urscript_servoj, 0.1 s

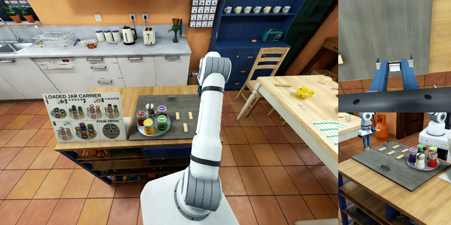R joints 28 49 68 0 63 -103, 656 -319 105, 1 -1 -100, 97 -26 1, 21. Torso joints 555. Camera 0 127 686, 65 -20 -73, -29 -96 0
servoj([0.4900, 0.8518, 1.1827, -0.0027, 1.0971, -1.7967])
rq_move(206)
set_torso([0.555])

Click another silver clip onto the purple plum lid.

servoj([0.4333, 0.7495, 1.3423, -0.0023, 1.0435, -1.7400])
rq_move(231)
